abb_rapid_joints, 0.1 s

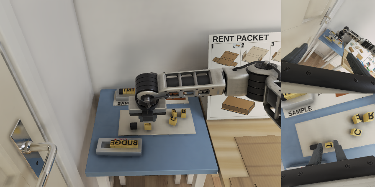R joints -17 74 12 94 -126 86 90, 335 -595 56, 1 -34 -94, -100 -4 0, 31. L joints 37 36 -18 119 -82 69 -4, 413 57 307, 16 -94 -29, -89 -27 37, 110. Torso joints 346. Camera 317 -49 648, 5 -75 -66, -100 -4 -4
T_ROB_R: MoveAbsJ [-17.1,73.9,12.2,94.3,-125.6,85.7,90.1], vmax, fine, tool0;
T_ROB_R: g_MoveTo 31.2;
T_ROB_L: MoveAbsJ [37.4,35.8,-18.2,119.1,-82.2,69.0,-4.3], vmax, fine, tool0;
T_ROB_L: g_MoveTo 110.0;
Set_torso [345.8];

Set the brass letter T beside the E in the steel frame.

T_ROB_R: MoveAbsJ [-16.7,73.7,11.1,94.0,-126.0,85.0,90.3], vmax, fine, tool0;
